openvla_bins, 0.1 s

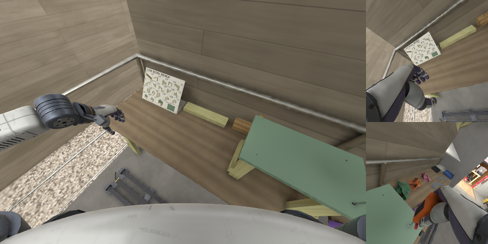R 618 196 315, 19 51 84, 96 8 -26, 37, tips 10 14 128, 20 66 127, 0 67 131, -10 41 57, -22 41 52. L -289 16 537, 0 62 79, -26 76 -60, 54, tips 15 -13 125, 21 -81 126, 4 -82 125, -13 -81 122, -27 -84 109. Base. Head 0 52. Camera 845, 0 -62 -79

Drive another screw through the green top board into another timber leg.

128 128 128 128 128 128 60 128 128 128 128 128 128 128 128 128 128 128 128 128 128 128 128 128 128 128 128 128 142 128 128 128 128 128 128 128 128 128 128 128 128 128 128 128 128 128 128 128 128
